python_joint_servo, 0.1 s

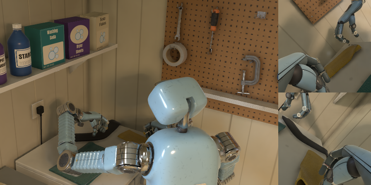R joints 31 25 -11 122 28 -77 11, 567 -73 913, 14 7 -99, 89 43 16, 38, tips 16 62 127, 25 116 128, 7 116 127, -11 117 122, -27 119 107. L joints 49 45 -2 76 86 -84 -48, 619 207 953, 4 -7 -100, -46 88 -9, 37, tips 16 -62 127, 24 -116 127, 7 -116 128, -11 -117 122, -27 -120 107. Torso joints 340. Camera -929 479 1836, 88 -28 -39, -28 -96 5
right.servo_j([0.533, 0.435, -0.192, 2.121, 0.484, -1.342, 0.191])
right.gripper.move(0.038)
right.move_thumb(0.016, 0.062, 0.127)
right.move_index(0.025, 0.116, 0.128)
right.move_middle(0.007, 0.116, 0.127)
right.move_ring(-0.011, 0.117, 0.122)
right.move_little(-0.027, 0.119, 0.107)
left.servo_j([0.854, 0.778, -0.028, 1.321, 1.493, -1.466, -0.839])
left.gripper.move(0.037)
left.move_thumb(0.016, -0.062, 0.127)
left.move_index(0.024, -0.116, 0.127)
left.move_middle(0.007, -0.116, 0.128)
left.move_ring(-0.011, -0.117, 0.122)
left.move_little(-0.027, -0.120, 0.107)
torso.move(0.340)

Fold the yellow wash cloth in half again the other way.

right.servo_j([0.530, 0.428, -0.201, 2.077, 0.477, -1.299, 0.174])
right.move_index(0.026, 0.117, 0.127)
right.move_ring(-0.011, 0.117, 0.123)
left.servo_j([0.855, 0.778, -0.029, 1.320, 1.493, -1.466, -0.839])
left.move_thumb(0.016, -0.061, 0.126)
left.move_index(0.025, -0.117, 0.127)
